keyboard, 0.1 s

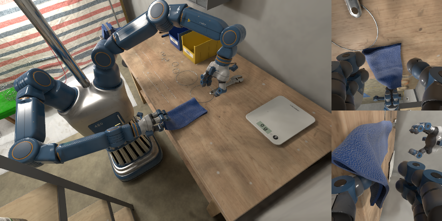R -93 593 388, 90 19 39, 17 -98 8, 27, tips 0 -25 116, 15 24 118, -15 25 118. L 131 528 501, -28 94 -18, 42 -5 -91, 56, tips 0 40 116, 15 -38 117, -15 -38 117. Camera 642, -12 80 59, 99 14 0

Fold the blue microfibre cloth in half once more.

R> a1 f2 l1 x11 thumb 0 2 0 index 0 -2 0 middle 0 -2 0
